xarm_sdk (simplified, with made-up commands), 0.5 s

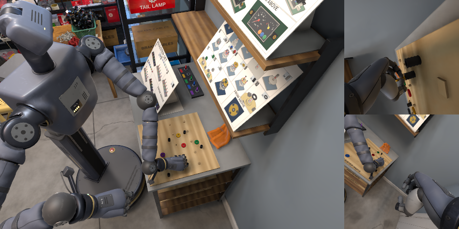R 441 -301 352, 0 0 -100, 76 64 0, 11, tips 17 28 107, 17 66 108, 6 43 74, -10 40 66, -21 39 60. L 559 61 30, 10 83 -55, -99 11 0, 0, tips 17 -36 106, 19 -54 108, 7 -44 65, -10 -42 57, -22 -41 52. Base. Camera 662 -400 1082, -19 55 -81, 95 31 -1
right.set_servo_cartesian([440.8, -300.6, 352.0, 179.8, -0.1, 130.1])
right.set_gripper_position(100)
right.move_thumb(17.0, 28.3, 106.6)
right.move_index(17.3, 65.9, 108.3)
right.move_middle(6.4, 43.3, 73.9)
right.move_ring(-9.6, 40.1, 65.7)
right.move_little(-20.9, 39.0, 59.6)
left.set_servo_cartesian([558.8, 60.8, 29.8, -179.5, 57.0, -96.1])
left.set_gripper_position(0)
left.move_thumb(17.1, -36.2, 105.6)
left.move_index(19.3, -53.7, 107.6)
left.move_middle(6.6, -44.1, 64.6)
left.move_ring(-10.4, -41.6, 57.4)
left.move_little(-21.7, -40.8, 52.4)
base.move(0.0, 0.0, 0.0)

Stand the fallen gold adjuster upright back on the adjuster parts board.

right.set_servo_cartesian([441.2, -300.3, 351.7, 179.8, -0.1, 130.1])
right.set_gripper_position(103)
right.move_thumb(17.0, 28.4, 106.6)
right.move_index(17.1, 65.8, 108.2)
right.move_middle(6.4, 43.4, 73.1)
right.move_ring(-9.6, 40.0, 65.7)
right.move_little(-21.3, 39.1, 58.9)
left.set_servo_cartesian([558.3, 58.9, 27.2, -179.6, 56.9, -96.2])
left.move_thumb(18.1, -36.1, 105.7)
left.move_index(19.2, -52.7, 107.6)
left.move_middle(6.6, -44.1, 64.5)
left.move_ring(-10.1, -41.4, 57.5)
left.move_little(-21.3, -40.7, 52.3)
base.move(0.1, 0.0, 0.0)
